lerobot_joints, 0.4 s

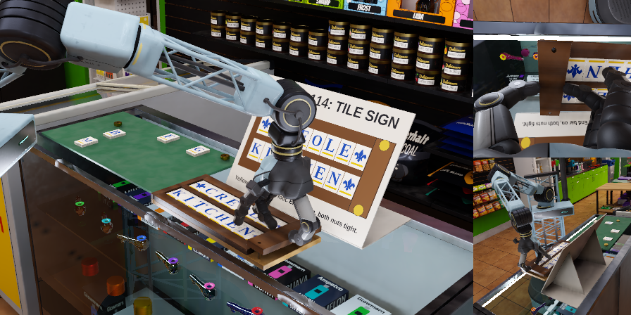R joints 42 60 56 82 -50 66 -115, 823 -131 47, -1 4 -100, -72 69 4, 39, tips 0 -33 158, 30 100 174, 0 29 160, -30 107 171. Torso joints 580. Camera 817 -1238 678, -7 92 -39, 100 8 1
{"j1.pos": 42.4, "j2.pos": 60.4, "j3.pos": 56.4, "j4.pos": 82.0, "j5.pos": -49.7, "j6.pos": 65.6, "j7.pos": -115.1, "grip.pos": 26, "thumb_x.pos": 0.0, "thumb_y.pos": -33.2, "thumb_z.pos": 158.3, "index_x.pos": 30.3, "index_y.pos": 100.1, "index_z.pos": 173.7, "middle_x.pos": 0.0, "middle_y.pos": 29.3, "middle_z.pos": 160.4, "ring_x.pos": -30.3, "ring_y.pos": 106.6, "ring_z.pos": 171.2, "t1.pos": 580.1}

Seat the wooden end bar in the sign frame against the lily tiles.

{"j1.pos": 42.3, "j2.pos": 60.8, "j3.pos": 56.3, "j4.pos": 81.9, "j5.pos": -49.9, "j6.pos": 65.4, "j7.pos": -115.5, "grip.pos": 16, "thumb_x.pos": 0.0, "thumb_y.pos": -29.6, "thumb_z.pos": 157.0, "index_x.pos": 30.3, "index_y.pos": 100.9, "index_z.pos": 173.1, "middle_x.pos": 0.0, "middle_y.pos": 24.1, "middle_z.pos": 158.5, "ring_x.pos": -30.3, "ring_y.pos": 111.0, "ring_z.pos": 168.0, "t1.pos": 580.1}
